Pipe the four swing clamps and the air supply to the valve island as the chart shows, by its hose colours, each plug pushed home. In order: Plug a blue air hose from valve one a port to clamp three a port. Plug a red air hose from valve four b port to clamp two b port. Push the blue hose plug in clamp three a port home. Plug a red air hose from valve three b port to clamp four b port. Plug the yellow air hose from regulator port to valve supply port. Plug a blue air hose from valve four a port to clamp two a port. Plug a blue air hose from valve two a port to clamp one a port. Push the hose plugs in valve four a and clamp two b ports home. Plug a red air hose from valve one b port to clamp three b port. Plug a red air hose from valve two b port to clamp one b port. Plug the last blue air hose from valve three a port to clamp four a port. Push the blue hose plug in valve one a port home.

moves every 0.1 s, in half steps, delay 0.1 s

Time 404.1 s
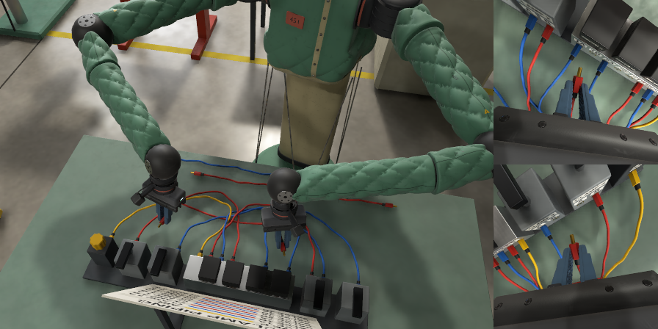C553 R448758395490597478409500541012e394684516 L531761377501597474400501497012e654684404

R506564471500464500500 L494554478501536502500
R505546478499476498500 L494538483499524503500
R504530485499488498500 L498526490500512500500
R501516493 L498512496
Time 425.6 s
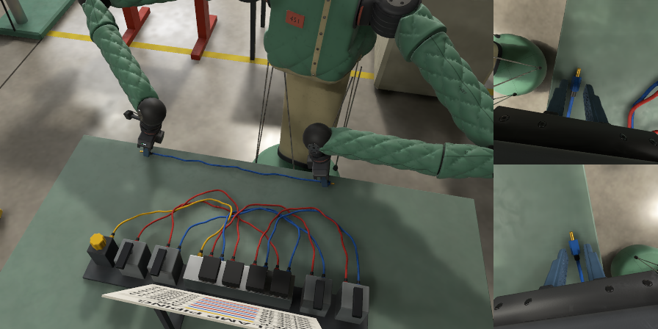C553 R418781482475597505521500598027e375690585 L574781449526597495480500402027e679707417

R501502502 L503504503
hold
R501500502500500500473 L503500501500500500474
hold
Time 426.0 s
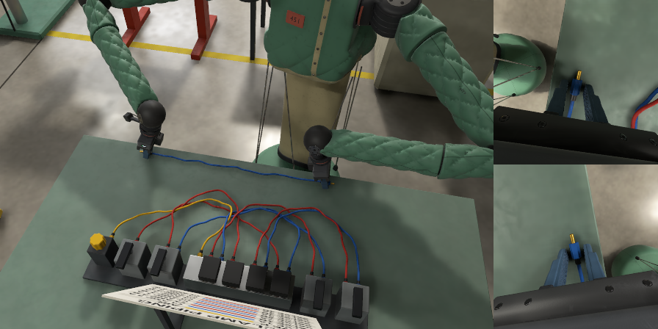C553 R418783481475597505521500598027e375690585 L574783449525597495480500402027e679707417

hold
hold
R503500501
hold
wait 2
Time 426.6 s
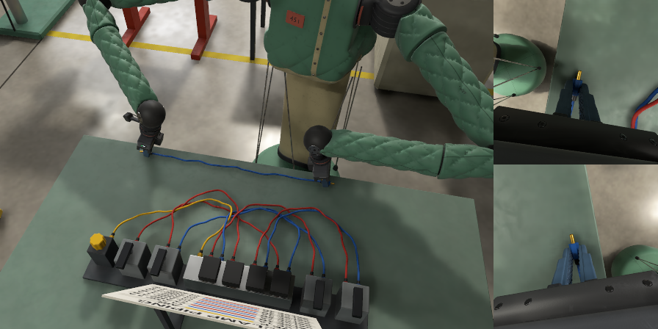C553 R418783482475597505521500598012e376690585 L574783449525597495480500402012e679707417

R505490502 L499490503
R509474500 L495474503
R517440499 L486440504
R524412495500498500500 L478410506500502500500
R531392490500488500500e497466484 L470390503500512500500
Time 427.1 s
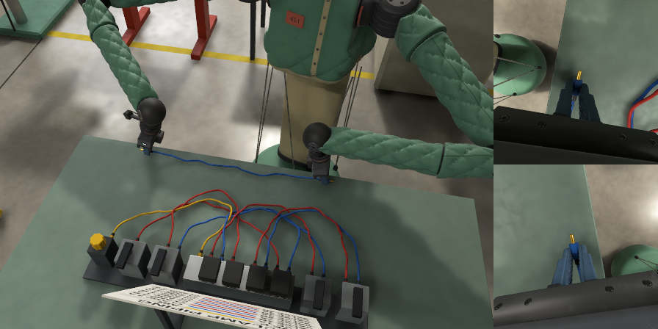C553 R419776481475597505521500598012e375688586 L572775449525597495480500402012e676703415

R532388483500476500500 L464388494500524500500
R530392464500466500500 L454394477500534500500
R528400445500462500500 L443402462500538500500e443442467
R525416425500460500500 L436420442500540500500
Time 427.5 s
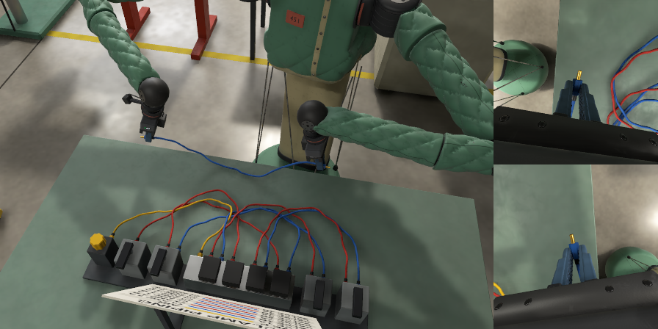C553 R425757477474597501506501600012e375682584 L565756448524597491466500406012e670696411

R522430410500458500500 L430434429500540500500
R520444400500458500500 L428448421500540500500e446456479
R518450397500460500500 L426454417500540500500e448432478
R516454396498460501500 L428456416500542500500e450432481
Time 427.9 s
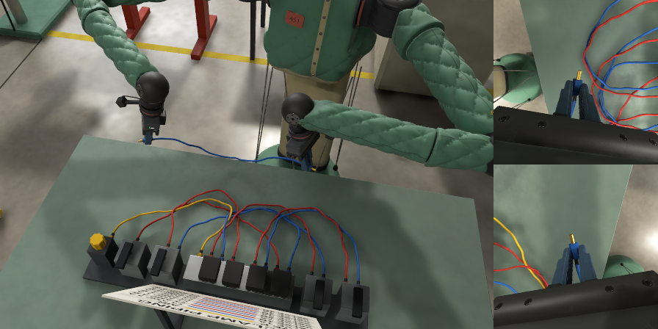C553 R429742460476597494477500597012e375679570 L550742434521597485441500420012e659685405

R516454396498460501500 L428456416499542503500e452452487
R517462393498460501500 L426462417499540503500
R517470389498458501500 L427470415499540503500
R515490389500458500500e526496409 L426488411500540500500
